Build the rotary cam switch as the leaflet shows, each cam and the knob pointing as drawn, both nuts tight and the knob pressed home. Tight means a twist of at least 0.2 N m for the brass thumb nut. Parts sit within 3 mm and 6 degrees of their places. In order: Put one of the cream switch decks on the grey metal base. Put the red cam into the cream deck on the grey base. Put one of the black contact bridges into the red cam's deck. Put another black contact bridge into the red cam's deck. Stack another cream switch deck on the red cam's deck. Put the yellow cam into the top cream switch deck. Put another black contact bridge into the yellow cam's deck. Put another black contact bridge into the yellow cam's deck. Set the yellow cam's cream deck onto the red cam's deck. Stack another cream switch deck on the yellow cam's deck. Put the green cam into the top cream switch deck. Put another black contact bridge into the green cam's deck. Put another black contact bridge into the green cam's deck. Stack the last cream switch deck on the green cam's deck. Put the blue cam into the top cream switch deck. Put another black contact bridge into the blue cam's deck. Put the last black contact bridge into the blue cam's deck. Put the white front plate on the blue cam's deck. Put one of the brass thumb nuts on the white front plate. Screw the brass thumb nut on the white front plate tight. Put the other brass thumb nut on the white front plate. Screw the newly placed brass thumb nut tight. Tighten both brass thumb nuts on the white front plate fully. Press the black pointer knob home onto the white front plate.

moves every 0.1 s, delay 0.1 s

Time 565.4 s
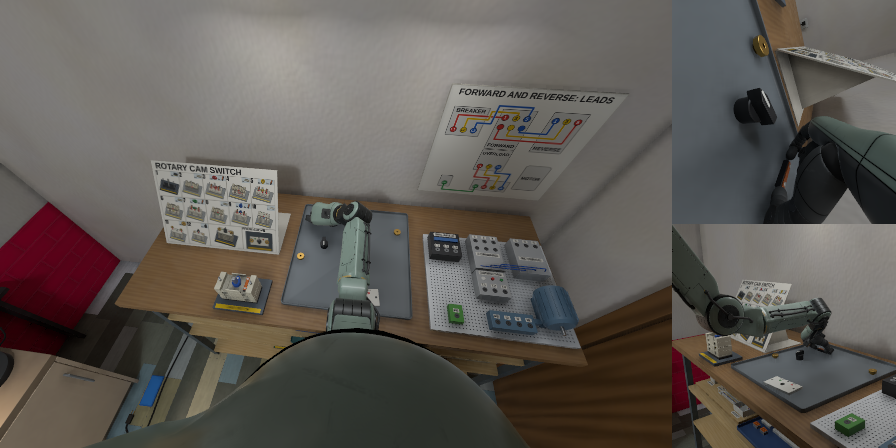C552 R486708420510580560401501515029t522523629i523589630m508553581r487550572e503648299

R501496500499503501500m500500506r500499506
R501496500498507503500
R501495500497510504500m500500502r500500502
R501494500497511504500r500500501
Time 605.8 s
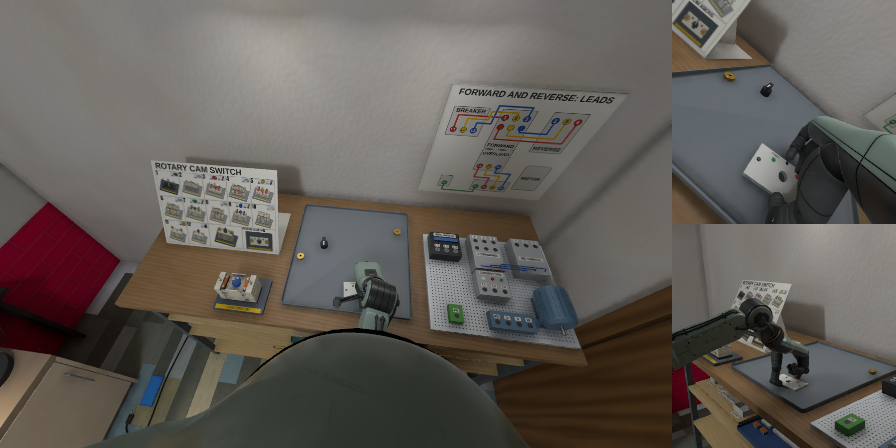C552 R516707345499600500501500600035t521519636i520594637m508552590r487548580e494664234

hold
R500502500
R501503500
hold
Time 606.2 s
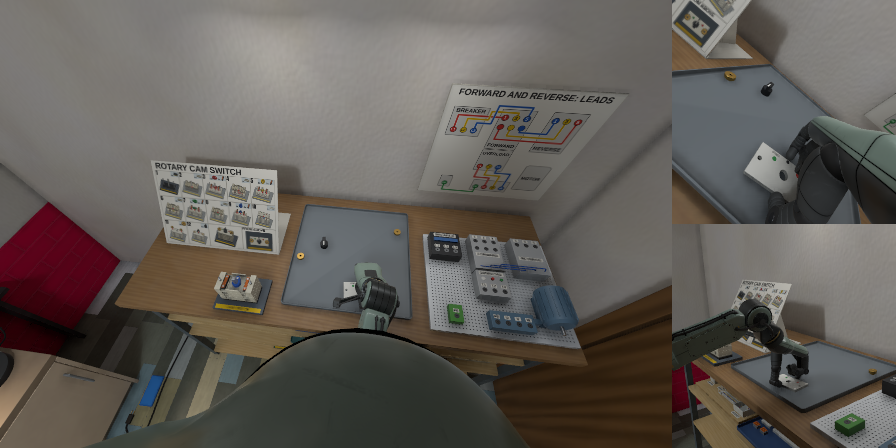C552 R516708345499600500501500600035t521519636i520594637m508552590r487548580e494664233

R500503501t499499500
hold
R500503500
Ri500501501
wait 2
Rt500504494i501497494
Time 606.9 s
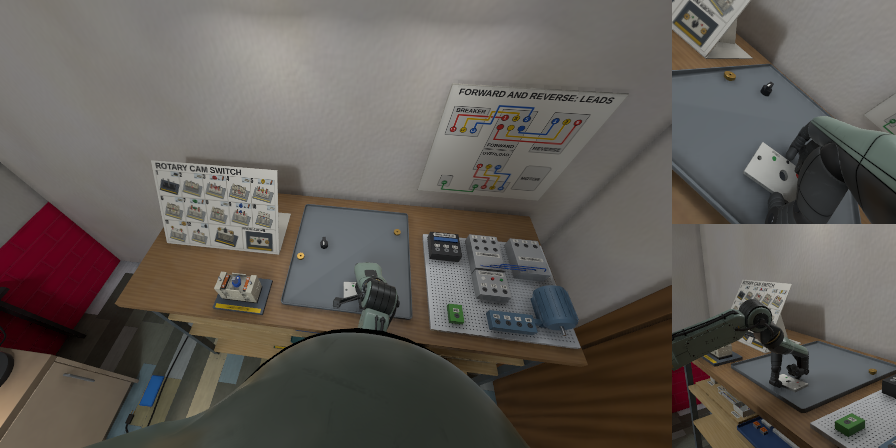C552 R516708345499600500501500600036t521518635i520593637m508552590r487548580e494664234

Rt500503499i500499500
Rt500505499i500496499m500500498r500500498
Rt500506501i500495501m500499496r500500496
Rt500504500i500497500
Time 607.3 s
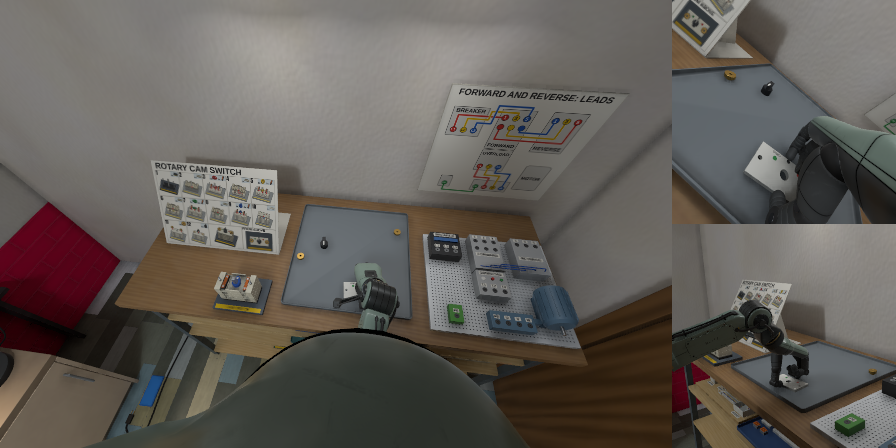C552 R516708345499600500501500600032t521521633i521591635m508552589r487549579e494664233

R500502500m500500496r500500496
Rm500500496r500500497
Rr500500497
Rm500500497r500501497
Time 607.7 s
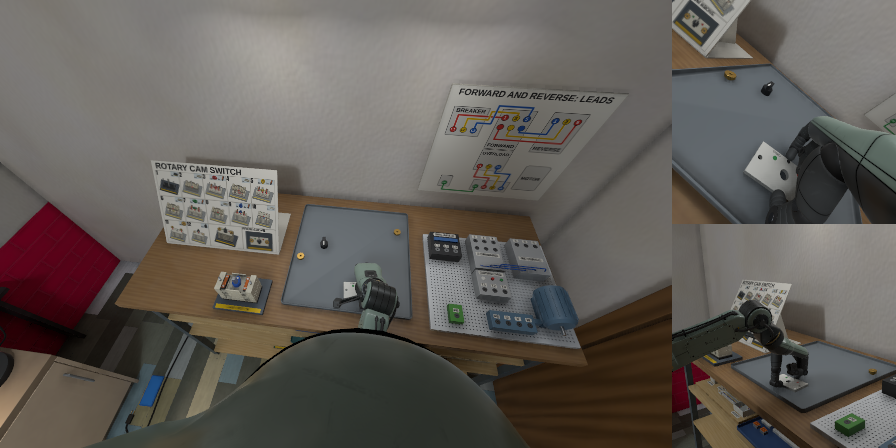C552 R516708345499600500501500600031t521521634i521591635m508552583r487549574e494664233

hold
Rm500501498
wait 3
R500501500
R500500500
R500499500
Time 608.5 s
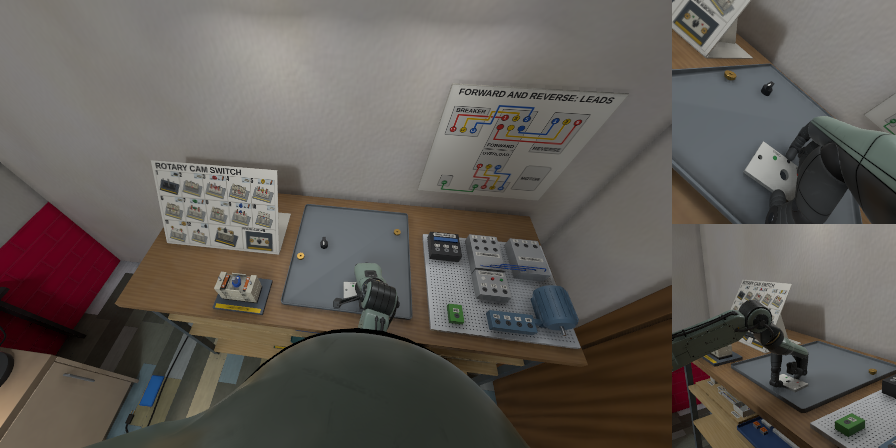C552 R516708345499600500501500600032t521521634i521591635m508553580r487550572e494664233

R500498500
R500497500t501503499i501497499
R500497500
R500498500i500498499
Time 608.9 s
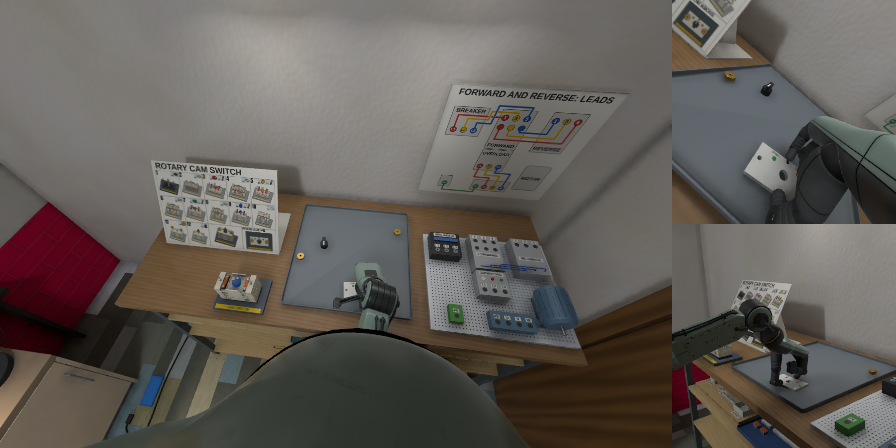C552 R516707345499600500501500600029t521523633i521589635m508553580r487550572e494664233

Rt500502499
R500499500t500503499i500498499m500501499r500501499
Ri500497499m500501497r500501498
Rr500501497
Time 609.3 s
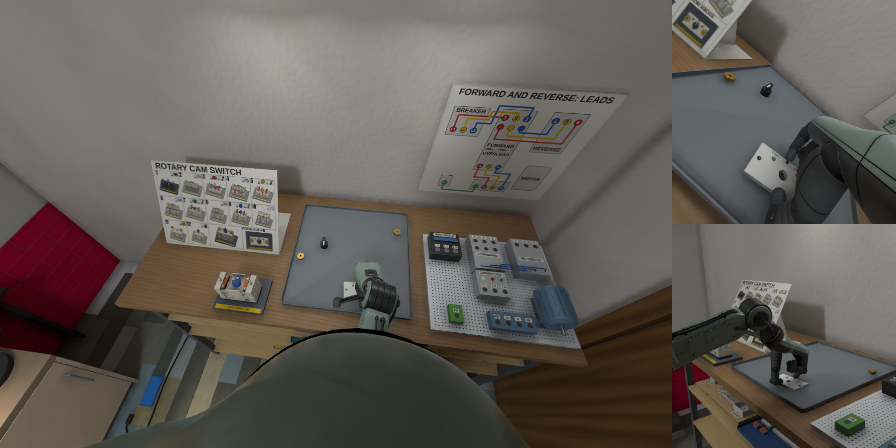C552 R516707345499600500501500600029t521523633i521589635m508553580r487550571e494664233

Rt500503499i500496498m500500497
R500501500501500500500r500501498
R500503500
R500504500501500500500m500501499
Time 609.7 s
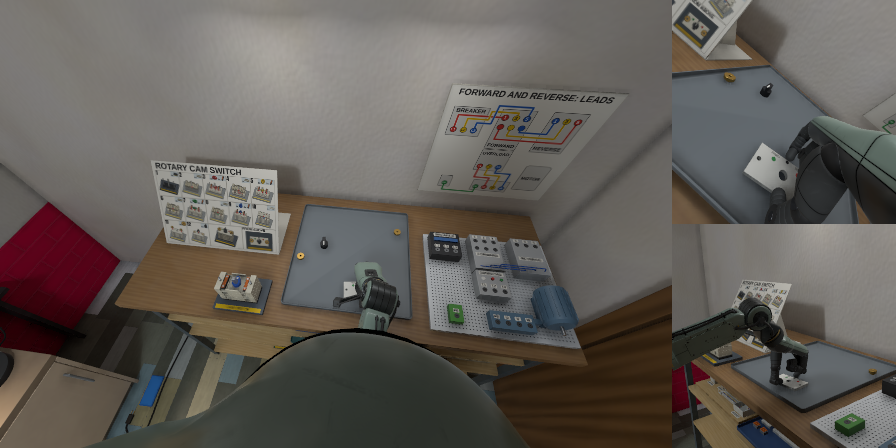C552 R516707345499600500501500600030t521523633i521589634m508553577r486551568e494664233

R500504500t500504499
R500505500
R500506500
hold
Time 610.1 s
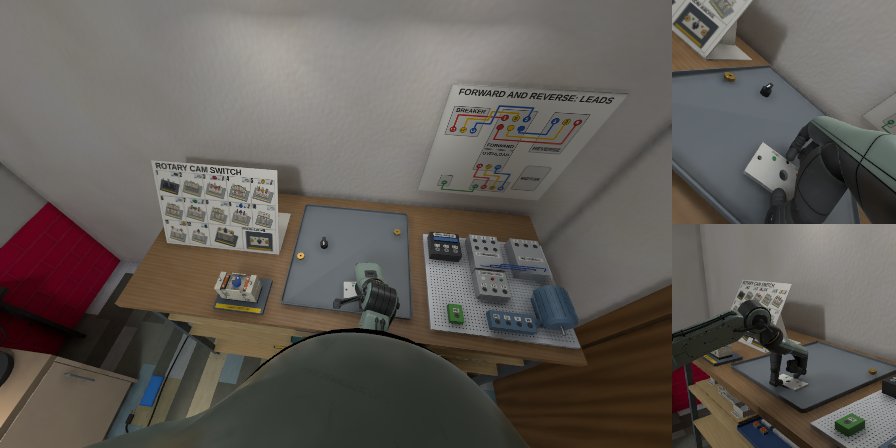C552 R516708346499600502501499600031t521522632i521589633m508554576r486552568e494664233

R500506500t500504500i500498500
Rt500503500i500499500m500499502r500499501
hold
Rm500499503r500499503
hold
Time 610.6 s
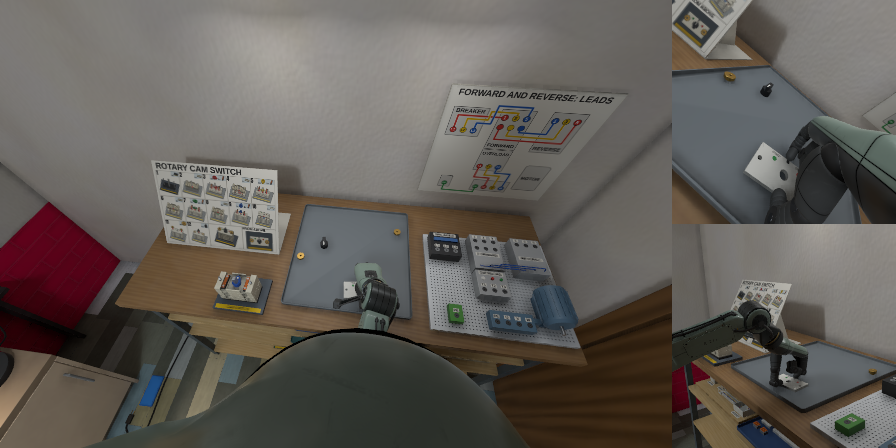C552 R516708346499600502501498600031t521522631i522589633m508553578r486551569e494664233

Rm500500503
Rm500500503r500499502
Rm500499504r500499503
R500506500r500499503
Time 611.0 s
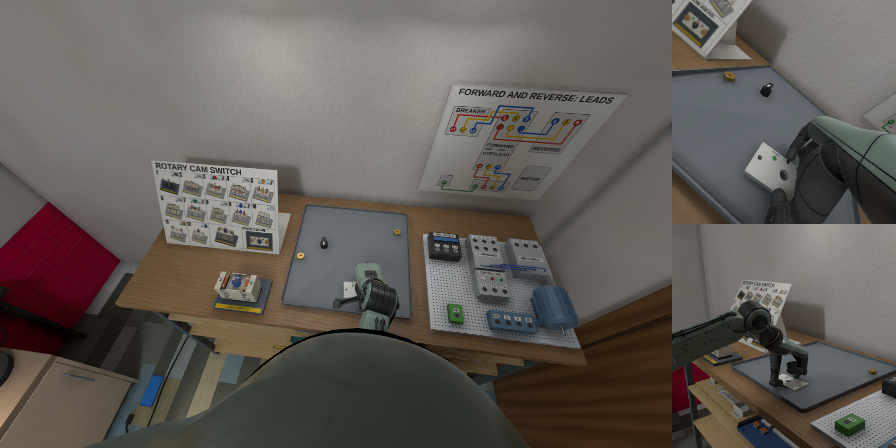C552 R516708346499600502501498600030t521522631i522589633m508553581r487550572e494664233

Rm500500502
Rt501504500r500500502
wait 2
R500504500t500502500i500499500
R500502500t499500500i500499500r500500499
R500499500t500499501i500500501
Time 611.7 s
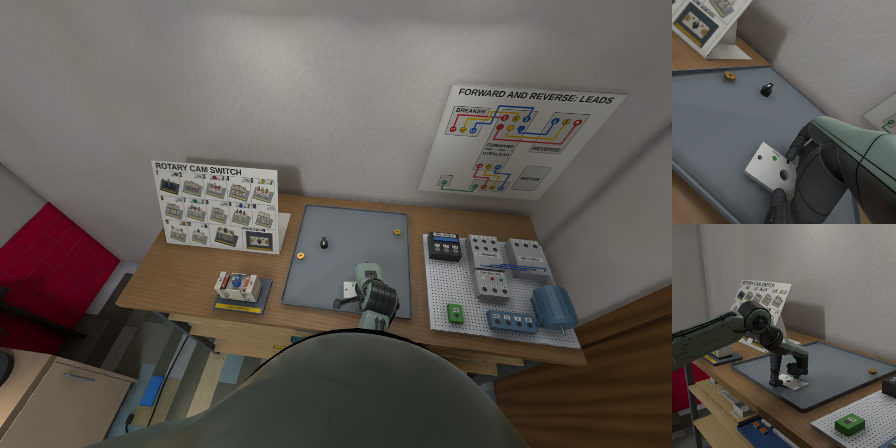C552 R516708346499600502501499600030t521522631i522589633m508553584r487549575e494664233

R500495499
R499491499498500500500t500499502i500501502
R499488499497500500500t499498503i499503503m500500502r500499502
R500487501t497495508i498506508m500500504r500499504
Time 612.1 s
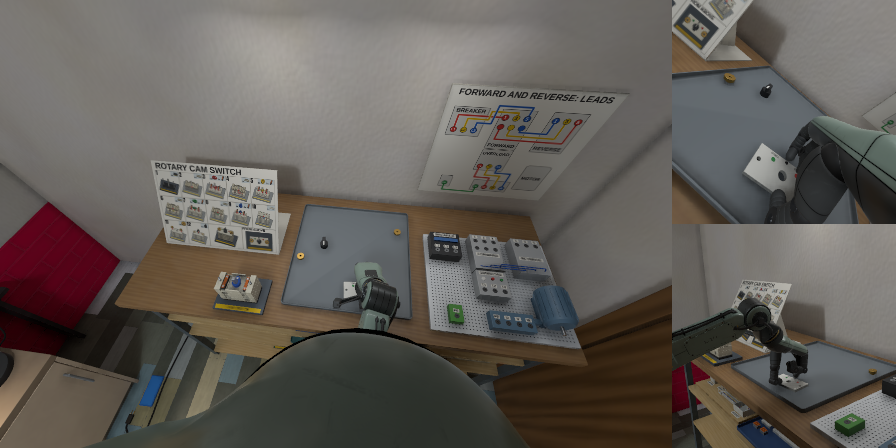C552 R516706345499600500501500600032t521521632i521589634m508553584r487549574e494664233

R500489501t498497507i499503502m500500505r500499504
R499493500t498497505i499504505r500500503
R499496499t500496507i499506509
R500498499t501494508i500506510m500500501r500500501
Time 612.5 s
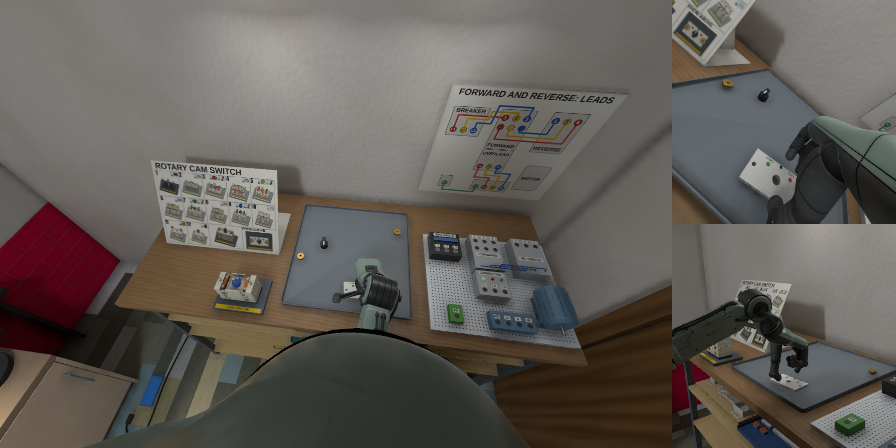C552 R515701345499600499501501600039t518516641i520596641m508553589r487548579e494664235

Rt502493507i500507507
hold
Rt503497501
Rt502498500i500501500
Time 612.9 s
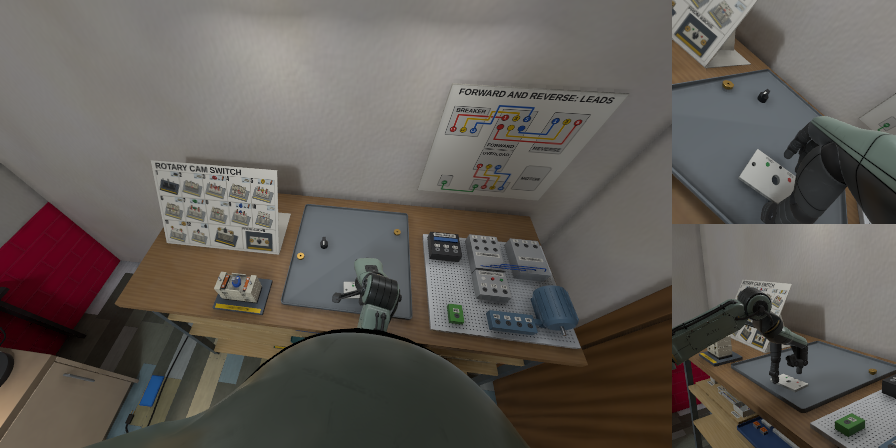C552 R515701345499600499501501600051t520509649i519604650m508553589r487548579e494664235

Rt500499500
Rt498497500i502503500m500500505
Rt498491501i505510501m499505526
Rt499485500i507516500m498533551
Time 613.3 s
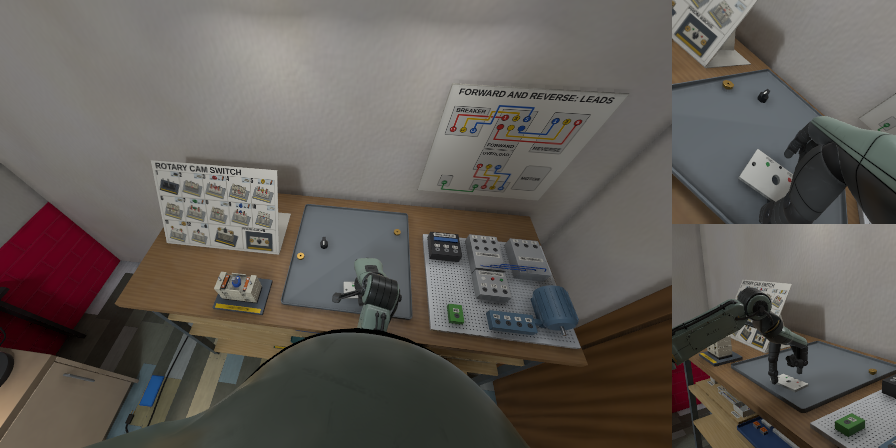C552 R515701345499600499501501600055t520506649i520607650m508552593r487548579e494664235

Rt499484499i507516499m500560552
Rt500489498i507510498m502564532
Rm502540509
Rm501520500
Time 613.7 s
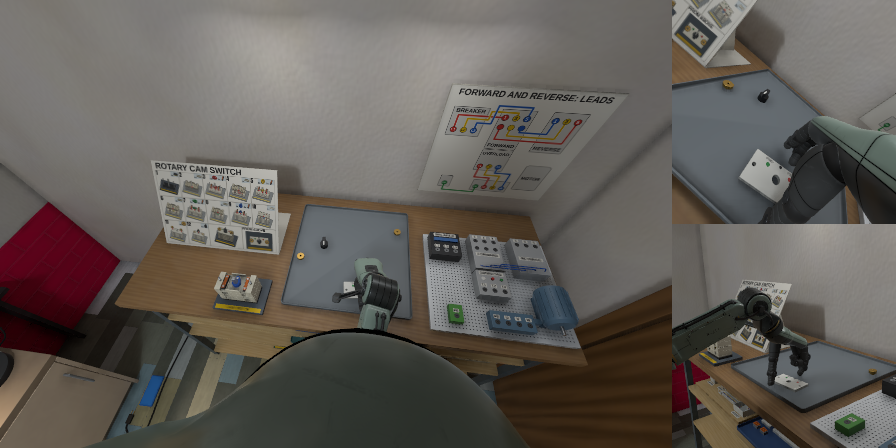C552 R515701345499600499501501600106t519490648i528624650m507606649r487548579e495664235

Rm500508500
Rt500499500
Rt500505501i500499500m500497500
Ri500497500m500495500
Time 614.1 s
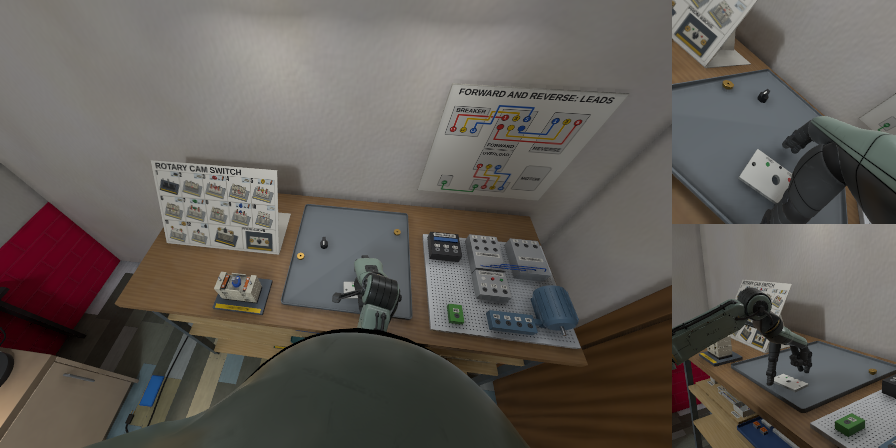C552 R515701345499600499501501600115t520487647i530622650m508626650r487548579e495664235

Ri500498500m500495500
Rt500502501i501504499m500500501
Rt500506502i501503499m500498501r500501498
Rt500499500i501505498m500499500r500500501
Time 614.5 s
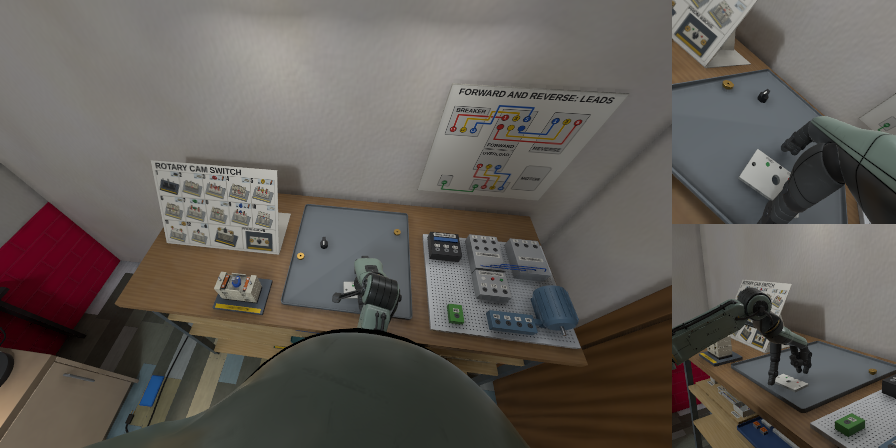C552 R515701345499600499501501600107t520493649i530616652m508621650r487548579e494664235

Rt500501500i500503499r500500501
Rt500505501i500499500m500496500r500500498
Rt500500499i500499499m500498499r500500501
Rt500501499i500496500m500496500r500500501
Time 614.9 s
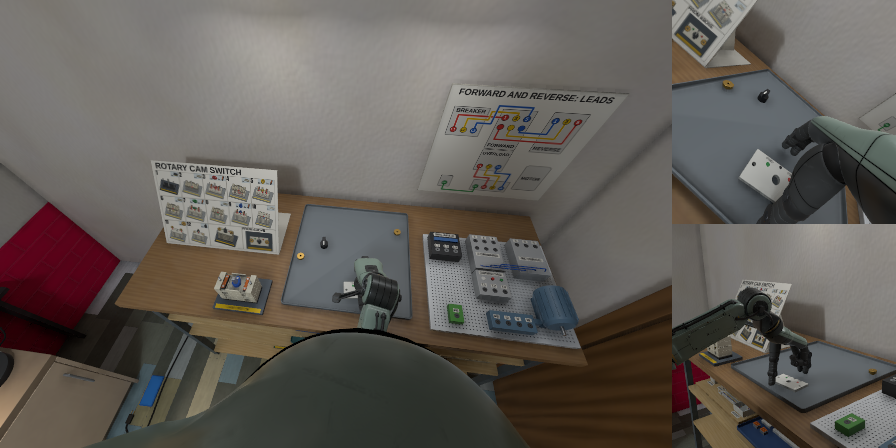C552 R515701345499600499501501600106t520495650i531621650m508619650r487548579e494664235

Ri500498499
Rt500499500i500499500
Rt500505501i500497500m500496500r500500498
Rt500501500i500498500m500499500r500500499
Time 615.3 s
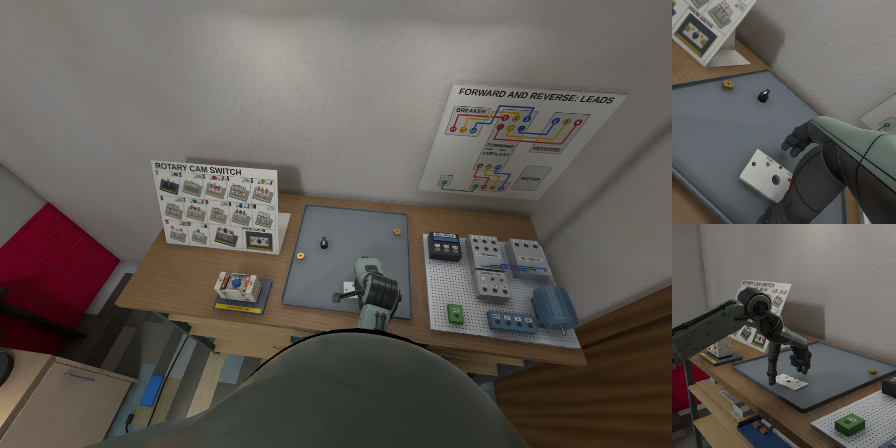C552 R515701345499600499501501600101t520496649i531617650m508616650r487548580e494664235

Rt500505501i500497501m500498500
Rt500509501i500495501m500496500r500500497
Rt500500499i500499500m500499500r500500501
R500501500t499499499i500499499m500497500
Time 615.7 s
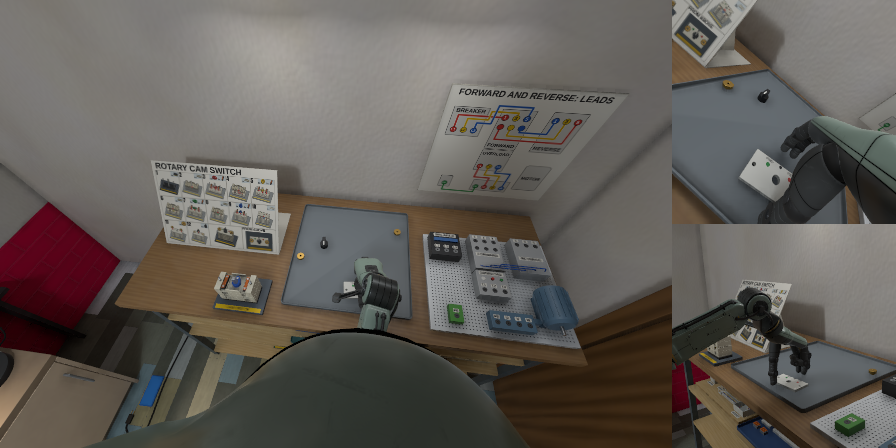C552 R515701345499600499501501600088t520504650i531611651m508611650r487548577e494664235

R500502500t499498499i500498499m500497500
R500502500t500502500m500495500
R500502500t500505500i500495500m500494500
R500502500t500507500i500495500
